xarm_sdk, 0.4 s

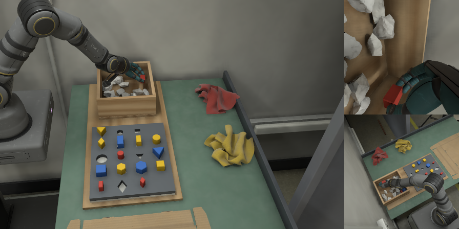R 512 251 86, 71 -4 -71, 2 100 -4, 31, tips 11 17 104, 18 62 106, 3 61 105. Base. Camera 421 -851 897, 15 72 -67, 99 -16 5
arm.set_servo_cartesian([512.2, 250.6, 86.0, -177.0, 44.9, -179.0])
arm.set_gripper_position(331)
arm.move_thumb(10.6, 17.2, 104.3)
arm.move_index(17.7, 61.7, 105.6)
arm.move_middle(3.1, 60.7, 104.9)
base.move(0.0, 0.0, 0.0)

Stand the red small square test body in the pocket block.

arm.set_servo_cartesian([495.3, 166.6, 139.2, -185.6, 55.3, -183.0])
arm.set_gripper_position(176)
arm.move_thumb(11.9, 28.8, 102.3)
arm.move_index(17.3, 54.0, 104.3)
arm.move_middle(3.3, 58.0, 104.1)
